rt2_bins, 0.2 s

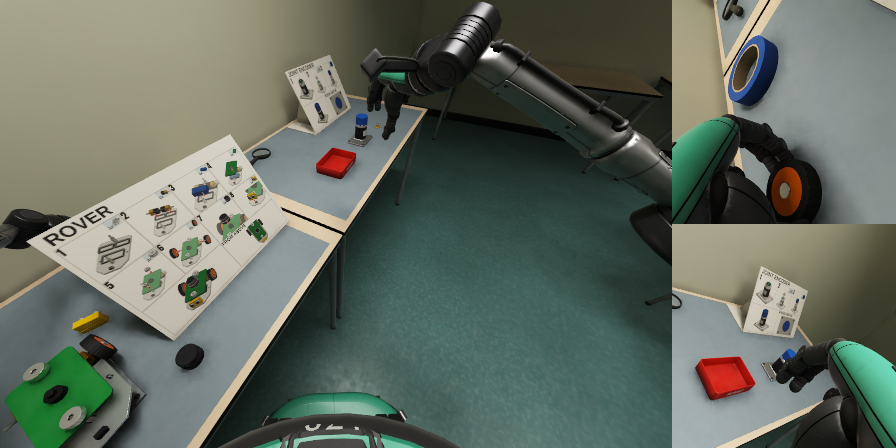R 605 -113 1146, 35 7 -94, 91 21 35, 66, tips 15 6 124, 24 87 126, 6 87 125, -10 40 66, -21 39 59. L 547 602 817, 15 25 -96, -88 48 -1, 49, tips 15 -16 124, 24 -80 125, 7 -81 125, -10 -40 62, -21 -40 56. Base. Head -2 42. Camera 117 -3 1343, 68 -2 -73, -3 -100 0

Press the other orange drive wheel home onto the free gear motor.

0 128 128 128 128 128 128 79 128 128 128 128 128 128 128 128 128 128 128 128 128 128 128 128 127 129 128 128 128 164 128 125 126 127 131 127 127 131 127 128 128 127 129 127 127 128 128 128 128 128
